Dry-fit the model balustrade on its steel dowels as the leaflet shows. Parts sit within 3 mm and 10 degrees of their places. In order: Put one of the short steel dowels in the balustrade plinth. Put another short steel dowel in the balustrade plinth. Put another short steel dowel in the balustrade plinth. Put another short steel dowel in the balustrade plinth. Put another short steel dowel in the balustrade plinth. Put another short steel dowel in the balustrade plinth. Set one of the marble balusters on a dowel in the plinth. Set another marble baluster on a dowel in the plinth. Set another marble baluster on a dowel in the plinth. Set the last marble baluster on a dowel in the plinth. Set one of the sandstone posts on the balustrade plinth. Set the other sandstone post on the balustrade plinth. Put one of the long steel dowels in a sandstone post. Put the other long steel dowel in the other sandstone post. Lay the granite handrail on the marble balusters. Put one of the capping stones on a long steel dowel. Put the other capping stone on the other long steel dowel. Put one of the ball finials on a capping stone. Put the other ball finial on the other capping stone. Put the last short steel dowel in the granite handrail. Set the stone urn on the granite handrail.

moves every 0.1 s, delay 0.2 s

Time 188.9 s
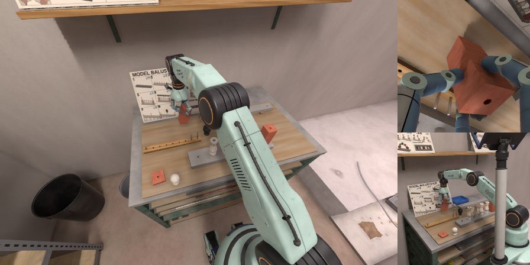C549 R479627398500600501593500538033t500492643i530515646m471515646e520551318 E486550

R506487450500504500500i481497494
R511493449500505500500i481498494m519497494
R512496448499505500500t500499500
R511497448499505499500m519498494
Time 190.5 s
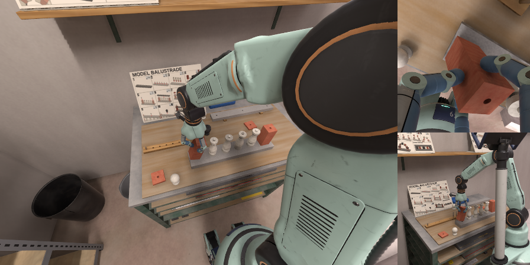C549 R499626341500600500597500525032t500492642i529513646m471513646e539515280 E486550

hold
Rm517497495
R500505500
hold
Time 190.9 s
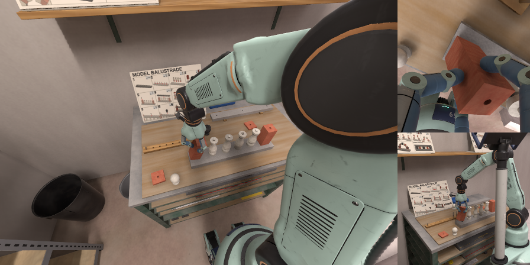C549 R499627341500600501597500525032t500492643i529513646m471513646e539515280 E486550

hold
R501505500i484498495
hold
hold
hold
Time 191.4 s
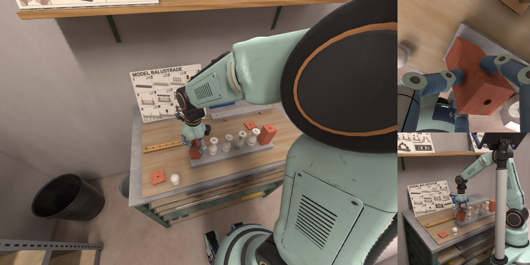C549 R499627341500600501597500526032t500492643i529513646m471513646e539515281 E486550

hold
hold
hold
hold
Ri483497495m518497494
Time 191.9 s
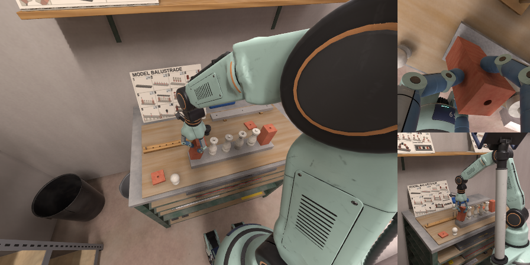C549 R499627341500600500597500525032t500492643i529514645m471513646e539515281 E486550

R500500500
R501498500m518498494
R502497501m518498495
R504498501
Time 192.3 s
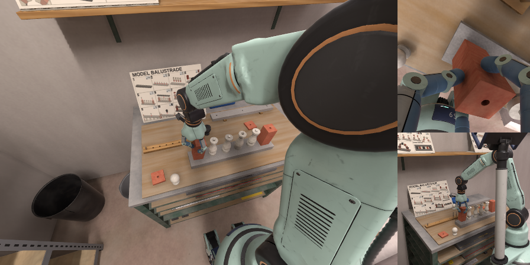C549 R500628341500600500597500525032t500493643i529514646m471514646e539516281 E486550

R505498500i482497495
R506498500m518496494
R505498501t500501499
hold
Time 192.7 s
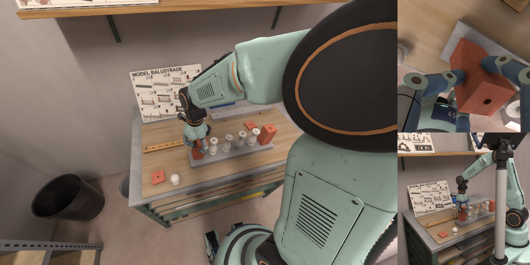C549 R501627341500600500597500525032t500493643i530514646m471515646e539515280 E486550

Ri481497494m519496493
R500498500
Rt500501500
Ri482497494m518496494
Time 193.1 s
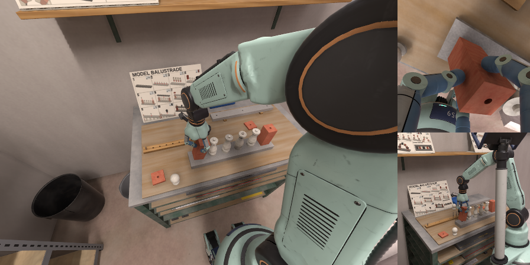C549 R502627341500600500597500525032t500493642i530515646m471515646e540515280 E486550

R502499501
R503500501i481497494
R502501501m519496494
R501501500
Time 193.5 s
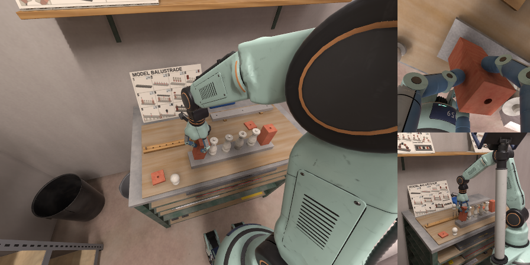C549 R503627341500600500597500525032t500493643i530515646m471515646e540515280 E486550

R500502499m518496494
R500502499m519496494
Rt500500499
hold
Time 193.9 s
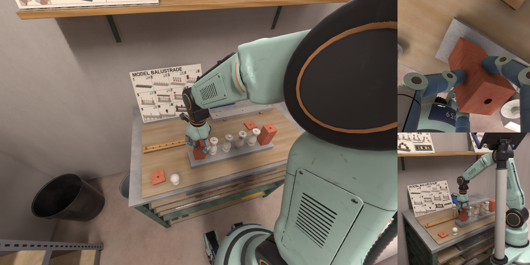C549 R503629342500600500597500525032t500493643i529515646m471515646e540515281 E486550

Rt500499500
Ri481498494
Rt500503499i484493495m515493495
hold
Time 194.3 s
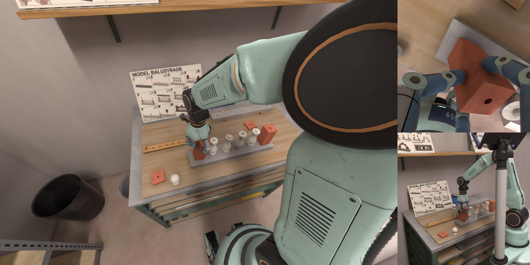C549 R503629342500600500597500525033t500492642i529515646m471515646e540516281 E486550

hold
Ri484495495
hold
Rm516496494
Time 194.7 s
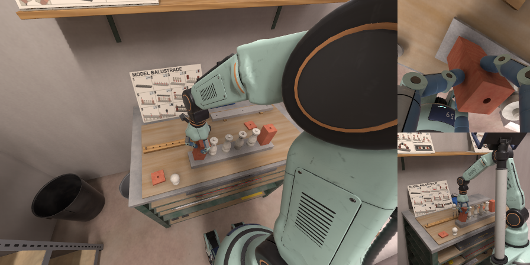C549 R503629342500600500597500525032t500493643i529513646m471513646e540516281 E486550

R499498500501500498500
R497499499501500496500
R495499498501500495500m516496495
R495499498502500493500i484496494
R494500498502500492500
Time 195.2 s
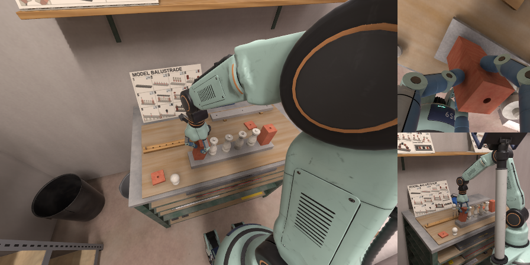C549 R502629341504600501597496526032t500493643i530513646m471513646e538516281 E486550

R493500498502500492500
R493501498503500491500m516497495
R492503498503499491500
R493504498503499492500
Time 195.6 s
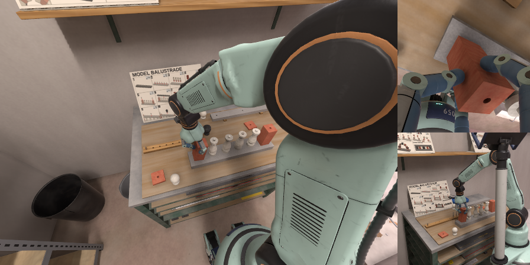C549 R500630341513599503596486525032t500493643i529513646m471513646e535517282 E486550

R494504498502500493500
R496501499501500495500i484497495
R498500500
R500500500501500499500
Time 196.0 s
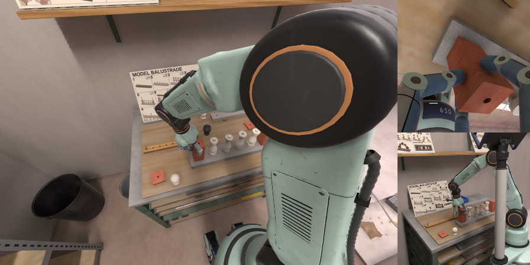C549 R498632340525597507593474525032t500493643i529513646m471513646e530519285 E486550

R500500499
Rm517497495
Ri483497495
hold
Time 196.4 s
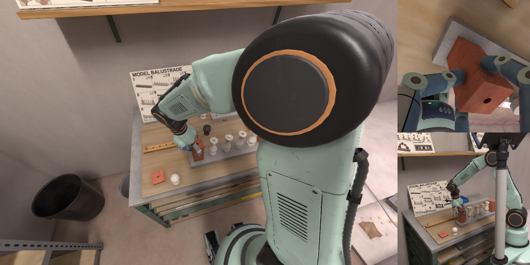C549 R497632340527596508593472525032t500493643i529513646m471513646e529520285 E486550

hold
R501499499t500503498
R502498499
R502499499
R501500499
hold
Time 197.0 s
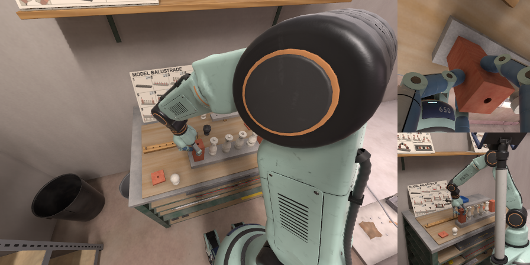C549 R498632340527596508593472525032t500493642i530514646m471514646e529520285 E486550

hold
R501502500t500502499i488497496m512497496
Rt500501500i495499499m504499499
R501501500t500499500i501501500m499501500
Rt500497500i502502500m497502500
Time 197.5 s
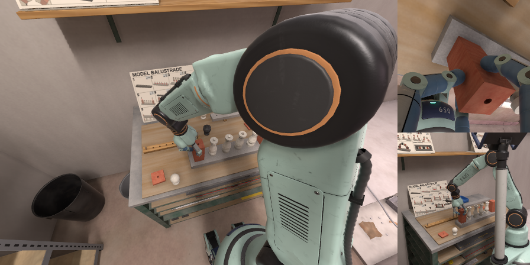C549 R498632340527596508593472525033t500493643i531514646m470514646e529520285 E486550

Rt500495500i504503500m496503500
Rt500473503i514510500m486510500
Rt500467503i514511500m488509500
Rt500474503i507507500m494506500
Rt500488501i498501500m502500500
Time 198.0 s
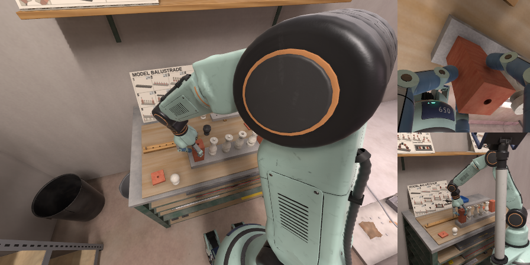C549 R498633340527596508593472525057t500477645i538519647m462519646e529520285 E486550

Rt500496501i494497500m505498500
hold
hold
Rm501500500
